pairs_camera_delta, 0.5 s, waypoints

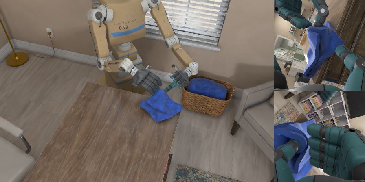R 136 -10 1712, 79 61 -10, 5 -22 -97, 15, tips 0 -55 180, 43 -14 162, 14 -14 162, -14 -14 162, -43 -14 162. L 223 -20 1812, -73 55 -41, -28 31 91, 150, tips 0 55 180, 43 -121 168, 14 -121 168, -14 -121 168, -43 -121 168. Camera 2145, 0 -68 -73

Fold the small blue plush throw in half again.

R: position x=-2 y=-8 z=-9 rotation rx=-5.3 ry=+2.9 rz=-3.6 grip=+1 thumb thumb_x=+0 thumb_y=-1 thumb_z=+0 index index_x=+0 index_y=+0 index_z=+0 middle middle_x=+0 middle_y=+0 middle_z=+0 ring ring_x=+0 ring_y=+0 ring_z=+0 little little_x=+0 little_y=+0 little_z=+0 | L: grip=+1 thumb thumb_x=+0 thumb_y=+0 thumb_z=+0 index index_x=+0 index_y=+0 index_z=-1 middle middle_x=+0 middle_y=+0 middle_z=-1 ring ring_x=+0 ring_y=+0 ring_z=-1 little little_x=+0 little_y=+0 little_z=-1
